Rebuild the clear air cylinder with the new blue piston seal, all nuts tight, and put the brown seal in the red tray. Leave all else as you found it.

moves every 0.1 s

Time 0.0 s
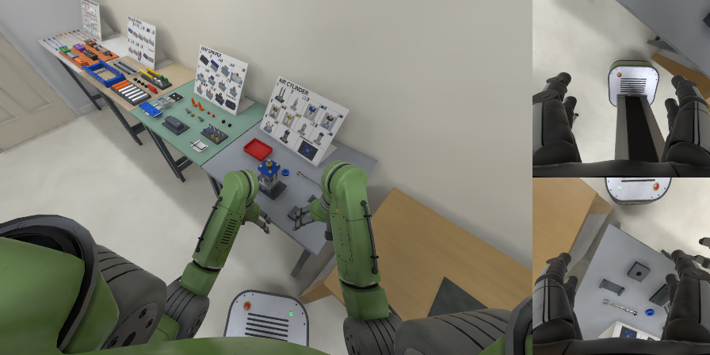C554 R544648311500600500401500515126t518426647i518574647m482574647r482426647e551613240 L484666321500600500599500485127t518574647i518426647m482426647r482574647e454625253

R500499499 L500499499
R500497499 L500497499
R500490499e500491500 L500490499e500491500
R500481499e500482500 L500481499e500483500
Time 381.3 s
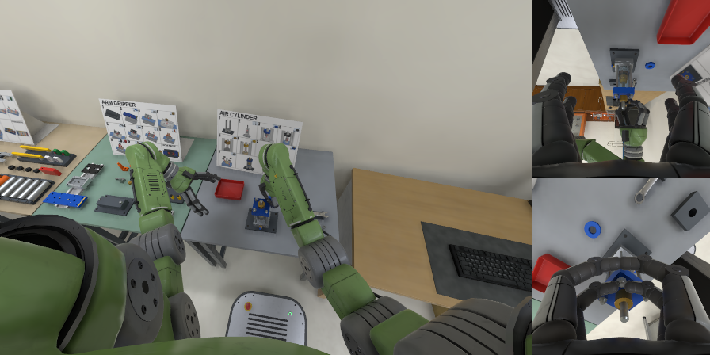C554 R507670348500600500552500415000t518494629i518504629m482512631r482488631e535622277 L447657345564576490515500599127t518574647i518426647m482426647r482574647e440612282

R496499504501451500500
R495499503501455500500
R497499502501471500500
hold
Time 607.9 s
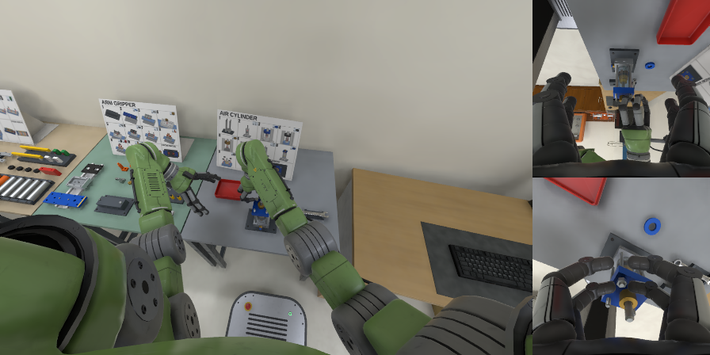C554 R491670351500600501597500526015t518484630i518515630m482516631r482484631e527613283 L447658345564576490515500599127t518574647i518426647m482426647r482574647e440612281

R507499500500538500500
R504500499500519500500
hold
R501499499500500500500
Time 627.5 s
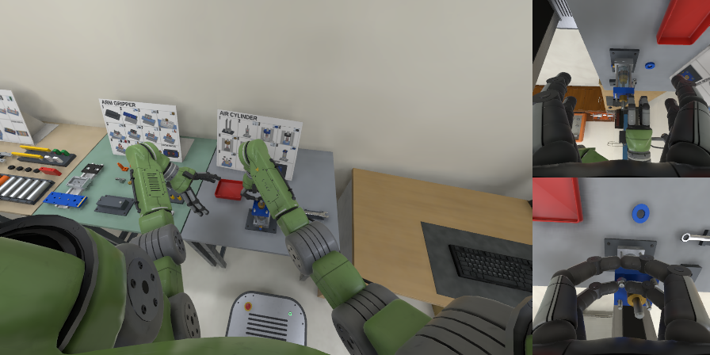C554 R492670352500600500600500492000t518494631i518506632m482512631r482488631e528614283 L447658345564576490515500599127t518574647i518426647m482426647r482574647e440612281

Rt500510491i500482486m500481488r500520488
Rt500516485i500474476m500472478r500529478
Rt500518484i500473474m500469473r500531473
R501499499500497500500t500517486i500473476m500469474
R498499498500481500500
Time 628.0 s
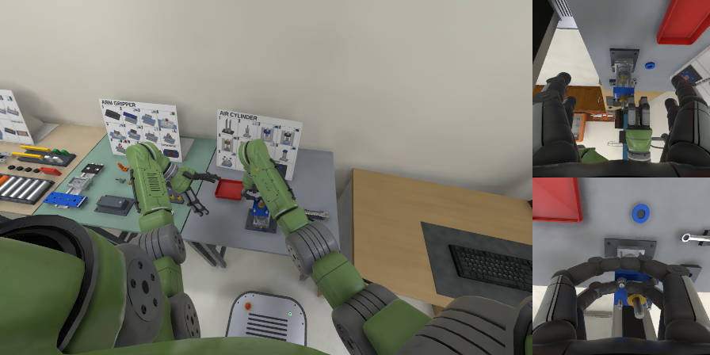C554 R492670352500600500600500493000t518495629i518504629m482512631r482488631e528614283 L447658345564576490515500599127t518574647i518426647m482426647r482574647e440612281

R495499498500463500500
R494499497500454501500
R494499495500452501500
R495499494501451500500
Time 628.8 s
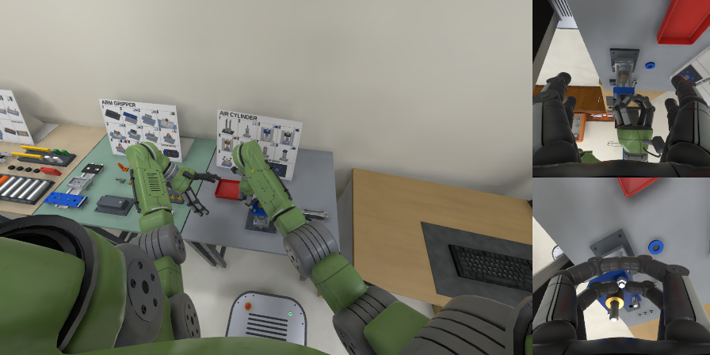C554 R488670350500600501557499582000t518495629i518504629m482512631r482488631e526610282 L447658345564576490515500599127t518574647i518426647m482426647r482574647e440612282

hold
R501499499
hold
R501498499500500501500
hold
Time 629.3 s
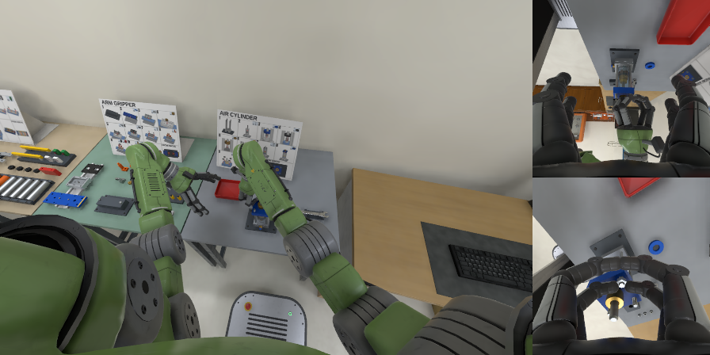C554 R488670350500600501557500582000t518495629i518504629m482512631r482488631e526610282 L447658345564576490515500599127t518574647i518426647m482426647r482574647e440612281

R501497499500500500500
hold
Rr500531473
Rm500469473
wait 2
R501499499
R501500499
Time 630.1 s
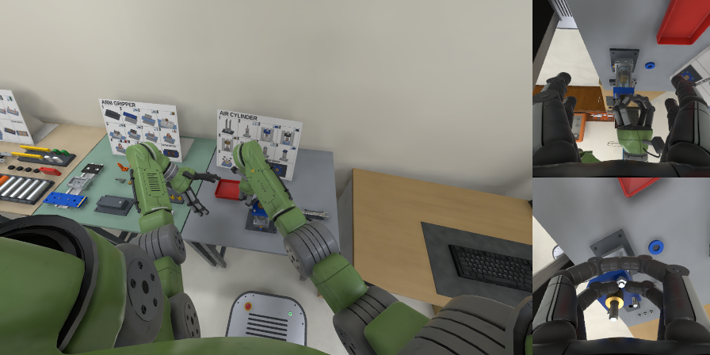C554 R488670350500600501557500582000t518495629i518504629m482512631r482488631e526610282 L447658345564576490515500599127t518574647i518426647m482426647r482574647e440612281

hold
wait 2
Rt500515488i500476479m500471476r500529476
Rt500506495i500488491m500482488r500518488
Rt500494500i500505499m500498497r500503497
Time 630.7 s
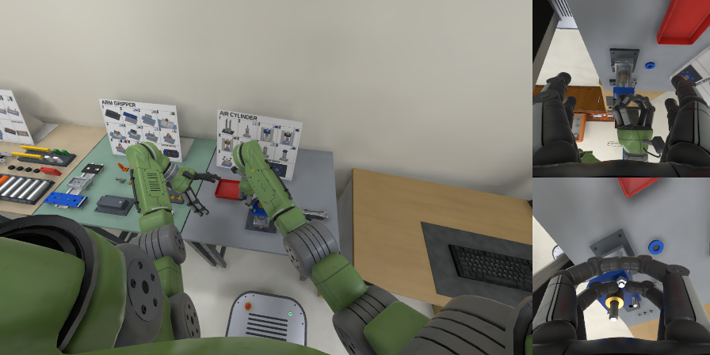C554 R488670350500600501557500582000t518494629i518504629m482512631r482488631e526610282 L447658345564576490515500599127t518574647i518426647m482426647r482574647e440613282

Rt500490502i500511502m500504500r500496500
Rm500505499r500495499
Rr500495500
R501500498m500502500r500498500
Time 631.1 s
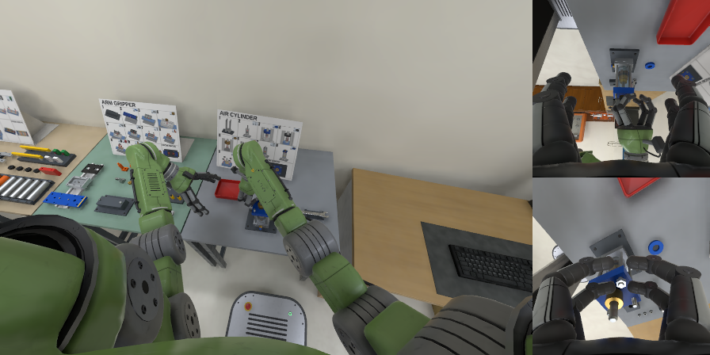C554 R488670350500600500557500582014t518485631i518514631m482516630r482484630e526610282 L447658345564576490515500599127t518574647i518426647m482426647r482574647e440612281

hold
R502499499500510500500i500501500
R504499502500529500500
R506499503500543500500
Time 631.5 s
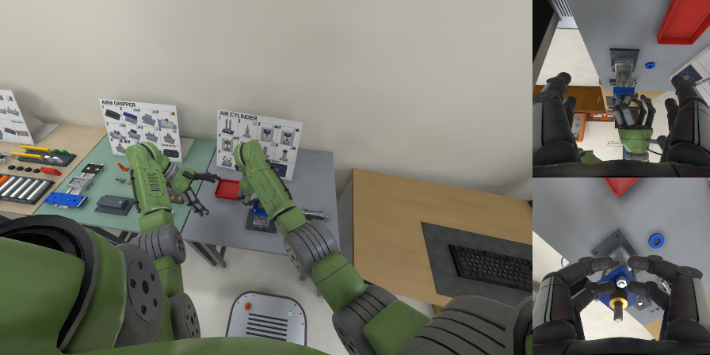C554 R489670351500600500576500565015t518484631i518515631m482516630r482484630e526611282 L447658345564576490515500599127t518574647i518426647m482426647r482574647e440613282

R507500503500548501500
R507499502500549501500
R508499501500549500500
R507499500500538500500
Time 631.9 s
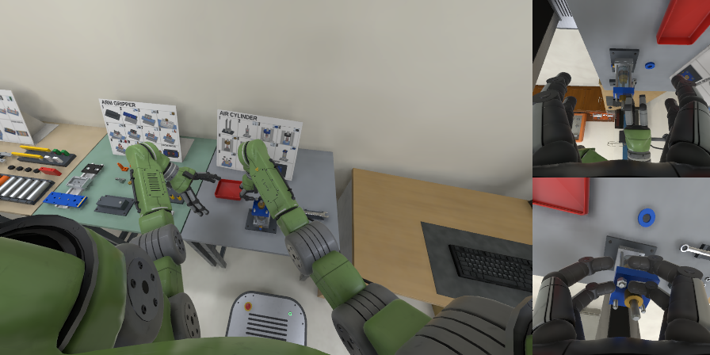C554 R492670352500600500600500501015t518484631i518516631m482516630r482484630e527613283 L447658345564576490515500599127t518574647i518426647m482426647r482574647e440612281

R504500499500519500500
hold
hold
R501499498
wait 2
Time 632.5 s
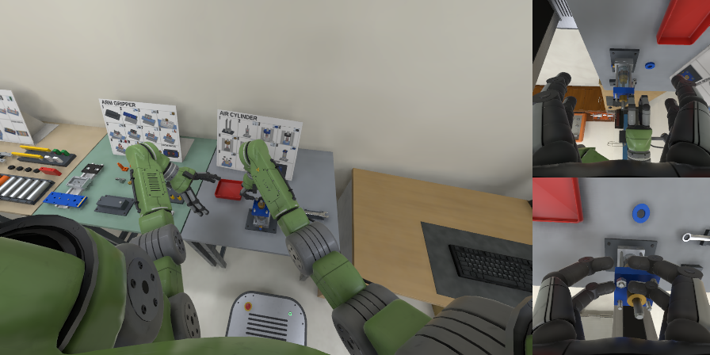C554 R492670352500600500600500492015t518484631i518516631m482516630r482484630e528614283 L447658345564576490515500599127t518574647i518426647m482426647r482574647e440612281

Rt500505500i500495500m500495500r500505500
hold
Rt500505500i500495500m500495500r500505500
Rt500504500i500495500m500495500r500505500
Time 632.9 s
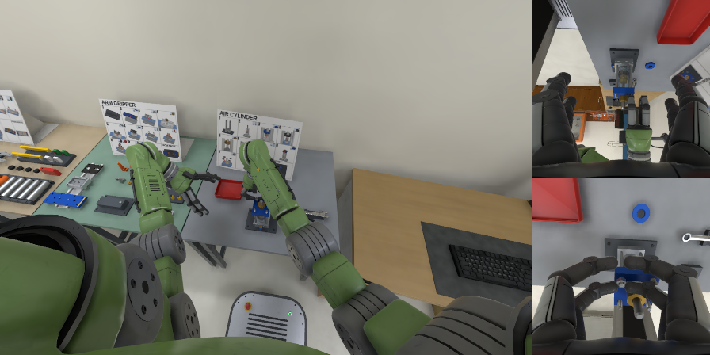C554 R492670352500600500600500492006t518489631i518511631m482512631r482488631e528614283 L447658345564576490515500599127t518574647i518426647m482426647r482574647e440612281

Rt500503500i500495500m500499500r500499500
Rt500503500i500495500m500500499r500499500
Rt500504500i500496500m500500499
Rt500499499i500499499m500499499r500501499
Rt500502498i500495497m500494498r500507497
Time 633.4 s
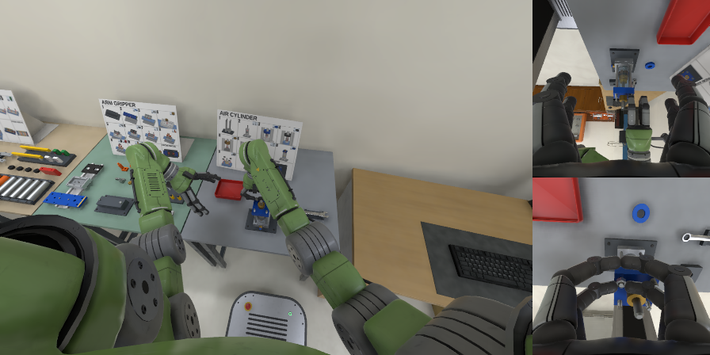C554 R492670352500600500600500492000t518493631i518507631m482512630r482487631e528614283 L447658345564576490515500599127t518574647i518426647m482426647r482574647e440612282

Ri500495496
Rt500503498i500495497m500493497
Rt500503498i500495497r500507497
R499500498500490500500i500494497m500492496r500508496
R496500498501472500500t500504498m500491496r500509496
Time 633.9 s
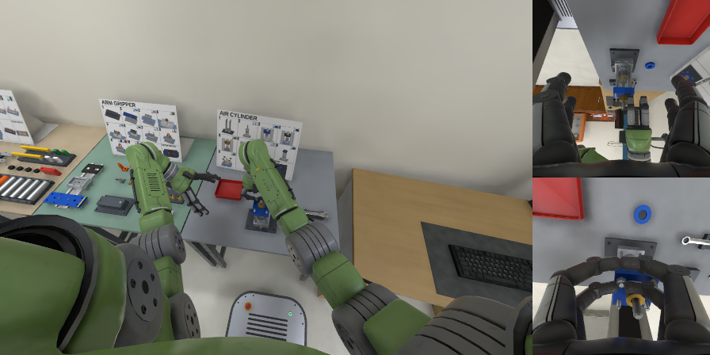C554 R492670352500600500600500502000t518493630i518505630m482512631r482488631e528614283 L447658345564576490515500599127t518574647i518426647m482426647r482574647e440613281

R494500497501457500500i500493496m500490495r500510495
R494499496500452500500t500505497i500492495
R495500495500451500500t500505497m500488494r500511494
R495500494500451500500t500506496i500491494m500488493r500512493
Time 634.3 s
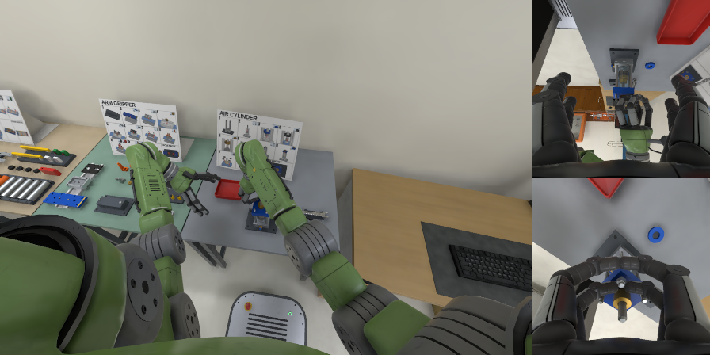C554 R489670351500600500582500558000t518493630i518505630m482512631r482488631e526611283 L447658345564576490515500599127t518574647i518426647m482426647r482574647e440612281

R497499495500462500500i500490494m500487493r500513493
R499499496500480500500t500507496i500490493m500486492r500513492
Rt500507496i500489493r500514492
Rt500507495i500488492m500484491r500515491
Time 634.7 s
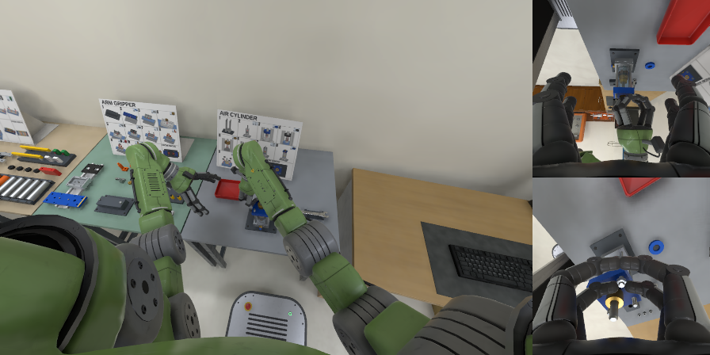C554 R488670350500600500556500583000t518494629i518504629m482512631r482488631e526610282 L447658345564576490515500599127t518574647i518426647m482426647r482574647e440612281

Rt500508495m500484490r500516490
Rt500506495i500490493m500485491r500514491
Rt500500498i500498497m500492495r500507495
Rt500493501i500508501m500501499r500499499
Rt500491502i500511502m500504500r500496500
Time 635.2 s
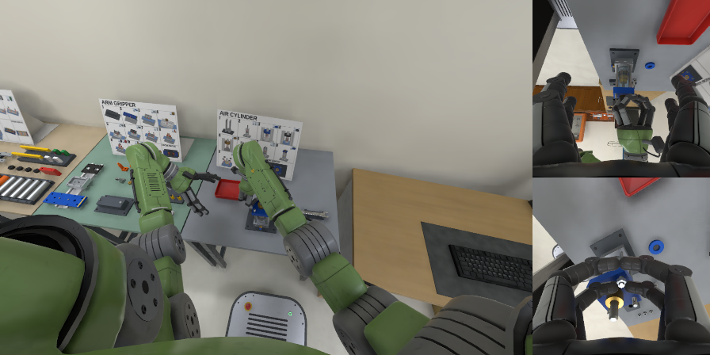C554 R488670350500600500557500582002t518490629i518507629m482512630r482488630e526610282 L447658345564576490515500599127t518574647i518426647m482426647r482574647e440612281

Rt500493502
hold
hold
hold
R502500501500511500500
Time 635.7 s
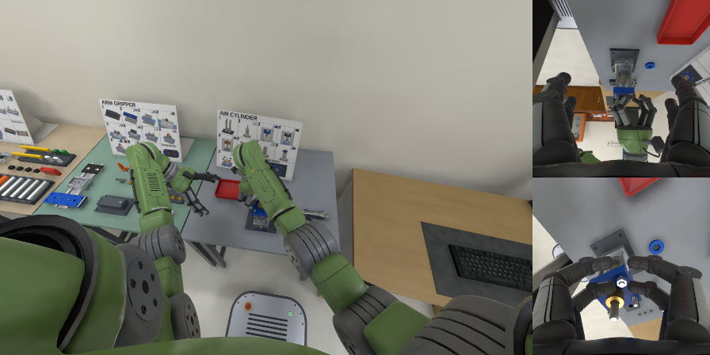C554 R488670350500600500557500582014t518484631i518515631m482515631r482485631e526610282 L447658345564576490515500599127t518574647i518426647m482426647r482574647e440612282

R504500503500529500500
R506499503500543500500
R507499503501548500500
R508499502501549500500
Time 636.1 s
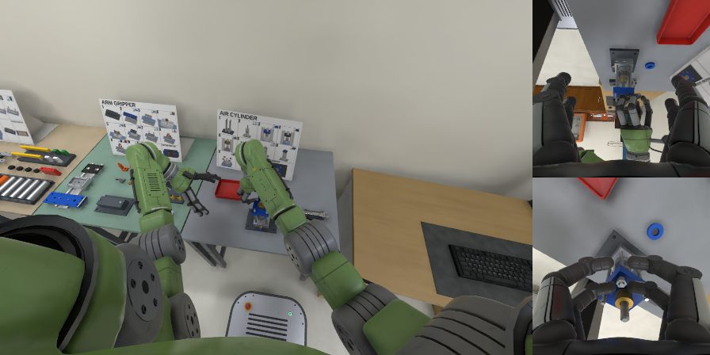C554 R490670351500600500590500543015t518484631i518515631m482515631r482484631e527612283 L447658345564576490515500599127t518574647i518426647m482426647r482574647e440612281

R508499500500549500500
R507499499500538501500
R504499499500519500500
R502499498500505500500
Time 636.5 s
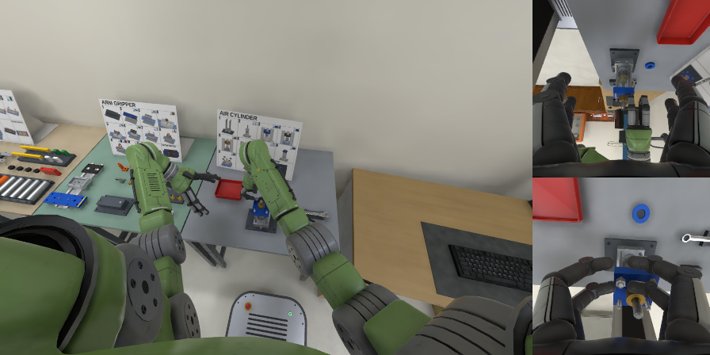C554 R493670352500600500600500493015t518484631i518515631m482515631r482484631e528614283 L447658345564576490515500599127t518574647i518426647m482426647r482574647e440612281

R500499499
hold
Rt500506500i500495500m500495500r500505500
hold
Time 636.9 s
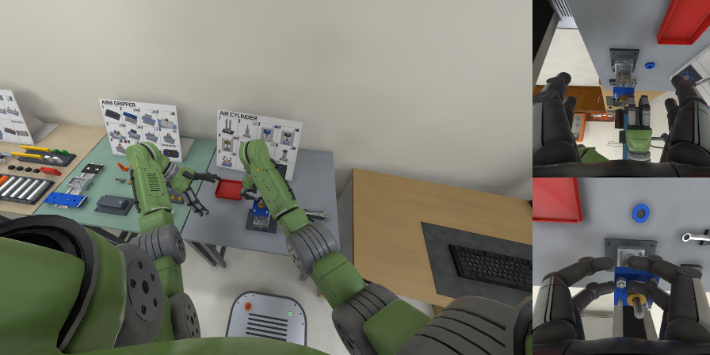C554 R492670352500600500600500492014t518485631i518515631m482515631r482484631e528614283 L447658345564576490515500599127t518574647i518426647m482426647r482574647e440612281

Ri500495500m500495500r500505500
Rt500504500i500495500m500494500r500505500
Rt500503500i500495500m500499500r500500499
Rt500504500i500495500m500500499r500500499
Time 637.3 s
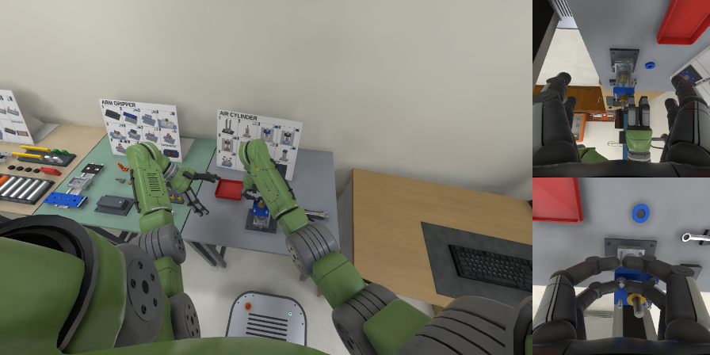C554 R492670352500600500600500492001t518491631i518509631m482512632r482488632e528614283 L447658345564576490515500599127t518574647i518426647m482426647r482574647e440612282

Rt500504500i500496500
Rt500502497i500495496m500492496r500508496
Rt500501497r500507497
Rt500502497i500494496m500491497r500508497
Rt500503498m500490496r500509496
Rt500504498i500494497m500490495r500510496
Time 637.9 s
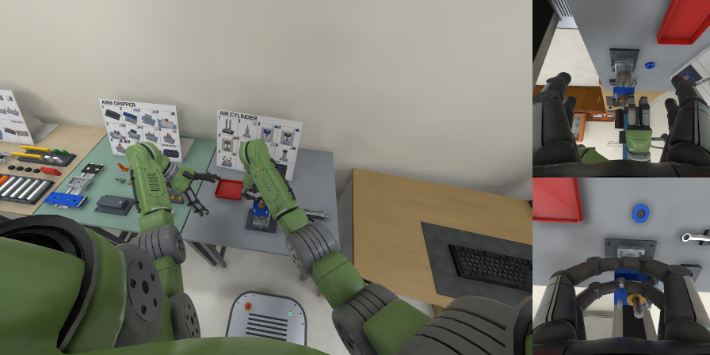C554 R492670352500600500600500492000t518493630i518505630m482511631r482488631e528614283 L447658345564576490515500599127t518574647i518426647m482426647r482574647e440612282

R499500498500490500500i500493496m500489494r500511495
R496500498500471500500t500505498m500488494r500512494
R494500497501457500500t500505497i500492495m500487493r500513493
R494500496501452500500t500506497i500491495r500514493
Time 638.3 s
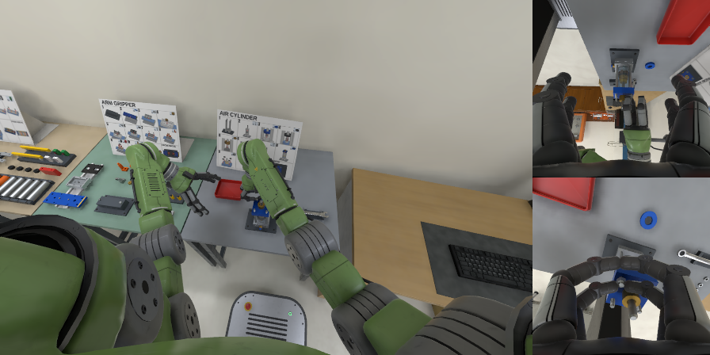C554 R491670351500600500596500527000t518494630i518505630m482511632r482488631e527613283 L447658345564576490515500599127t518574647i518426647m482426647r482574647e440612281

R494500495500451500500t500506496i500490494m500486492r500514492
R495500494500451500500m500485492r500515492
R497500494500462500500t500507496i500489493m500484491r500516491
R499500496500481500500t500507495i500488492m500483490
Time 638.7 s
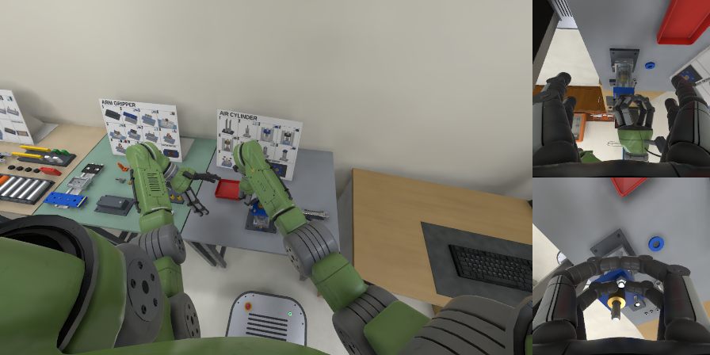C554 R489670350500600501560499580000t518494630i518505630m482511632r482488632e526611282 L447658345564576490515500599127t518574647i518426647m482426647r482574647e440612282

Rt500508495i500488492m500482489r500517490
Ri500487491r500518489
Rt500509494i500486491m500481488r500519488
Ri500486490m500480487
Ri500485489r500520487
R501499498t500510493i500484489m500479486r500521486
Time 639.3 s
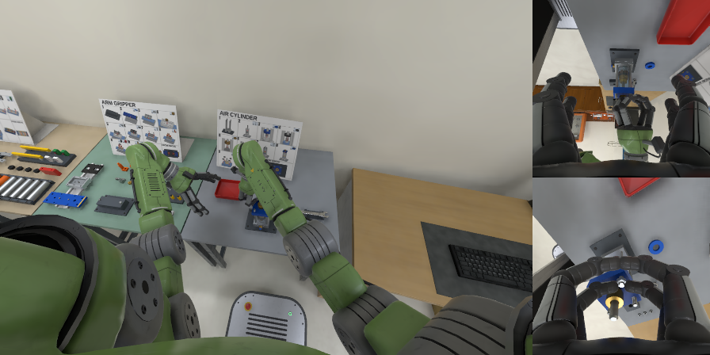C554 R488670350500600500557500582000t518494629i518504629m482511632r482488631e526610282 L447658345564576490515500599127t518574647i518426647m482426647r482574647e440612282

R501498498i500484488m500478485
Rt500511492i500483488m500477484r500522485
R501497499i500482487r500523484
Rt500512492m500476483
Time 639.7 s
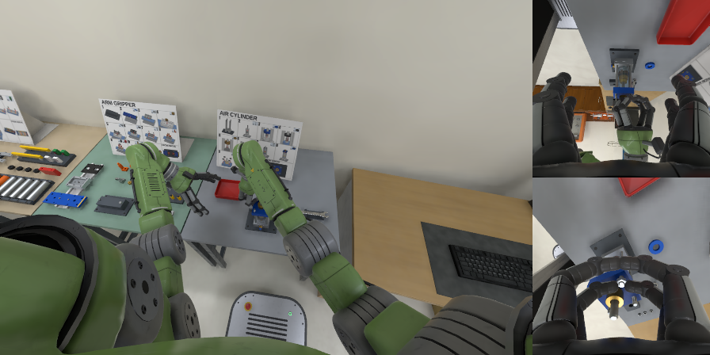C554 R488669350500600500557500582000t518494629i518504629m482511632r482488631e526610282 L447658345564576490515500599127t518574647i518426647m482426647r482574647e440612281

Ri500481486m500475482r500524483
Rt500513491i500481485r500525482
Ri500480485m500474481
Rt500513490i500479484m500473480r500526481
Ri500479483r500527480
Rt500514490i500478483m500472479
R501498498t500514489i500478482m500472478r500528479
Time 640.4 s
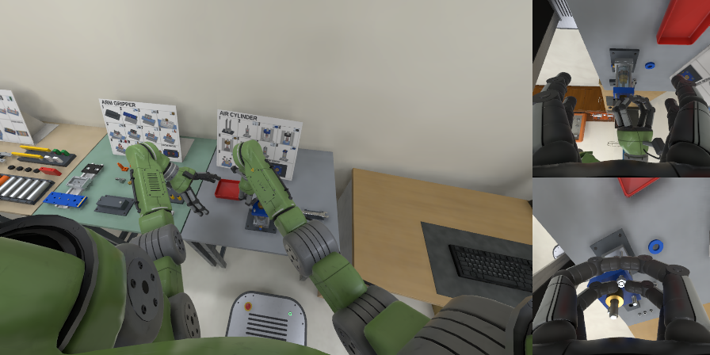C554 R488669350500600500557500582000t518495629i518504629m482511632r482488632e526610282 L447658345564576490515500599127t518574647i518426647m482426647r482574647e440612281

Rt500515489i500477481m500471477r500528478
R501497499t500515488m500471476r500529477
R501496499t500516488i500476480m500470476
R501495499t500516487i500475479m500469475r500530476
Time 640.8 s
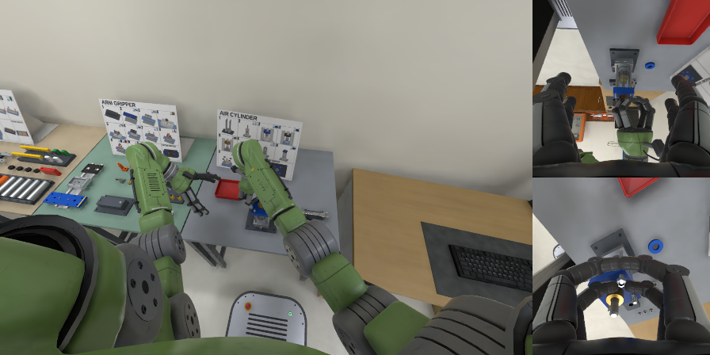C554 R488668350500600500557500582000t518495629i518504629m482511632r482488632e526610282 L447658345564576490515500599127t518574647i518426647m482426647r482574647e440612281

R501495498m500469474r500531475
R501494498t500517486i500474477m500468473r500531474
R501494499r500532473
R501493499i500473477m500467472
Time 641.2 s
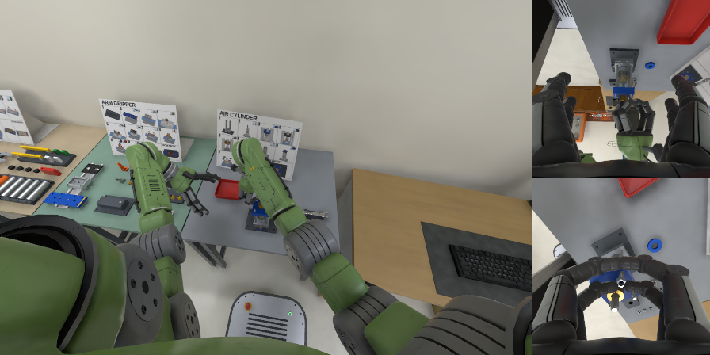C554 R488666350500600500557500582000t518495629i518504629m482511632r482488632e526609282 L447658345564576490515500599127t518574647i518426647m482426647r482574647e440612282

R502492500500501500500t500518485i500473476m500467471r500533472
R503492501500505500500
R506492503500510500500
R508493504500515500500
